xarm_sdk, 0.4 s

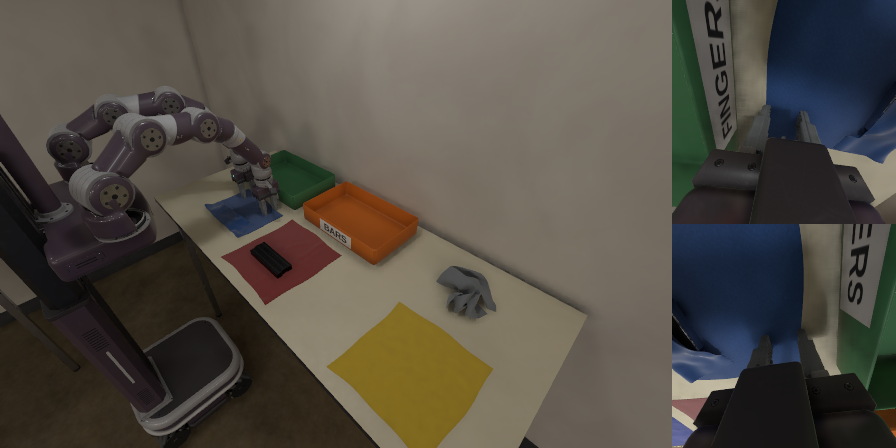R 539 -87 13, 0 0 -100, 100 0 0, 38. L 544 81 13, 0 0 -100, -100 0 0, 38. Base. Camera 28 -1043 760, 53 58 -62, 72 -69 -3
right.set_servo_cartesian([538.6, -86.6, 13.2, 179.8, -0.2, 89.8])
right.set_gripper_position(343)
left.set_servo_cartesian([543.9, 81.5, 13.2, -179.9, 0.1, -90.0])
left.set_gripper_position(346)
base.move(0.0, 0.0, 0.0)

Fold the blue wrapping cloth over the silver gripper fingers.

right.set_servo_cartesian([531.8, -87.2, 10.2, 179.9, -0.2, 89.8])
right.set_gripper_position(253)
left.set_servo_cartesian([537.9, 81.9, 10.2, -180.1, 0.1, -90.0])
left.set_gripper_position(256)
base.move(0.1, 0.2, 0.0)
